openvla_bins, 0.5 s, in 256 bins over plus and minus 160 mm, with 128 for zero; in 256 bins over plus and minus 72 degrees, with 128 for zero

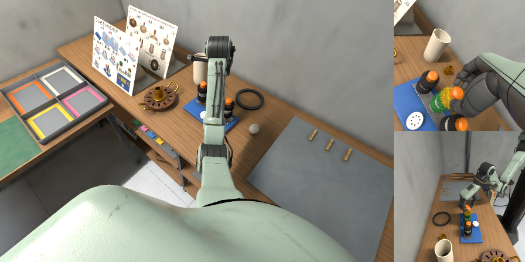R 88 -220 823, 1 57 82, 30 -78 54, 33, tips 20 31 148, 31 82 149, 8 83 149, -13 49 70. Base. Camera 767, 0 -57 -82

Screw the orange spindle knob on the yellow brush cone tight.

129 129 128 128 79 57 78 128 127 128 128 129 128 128 129 128 128 127 133 128 128 128
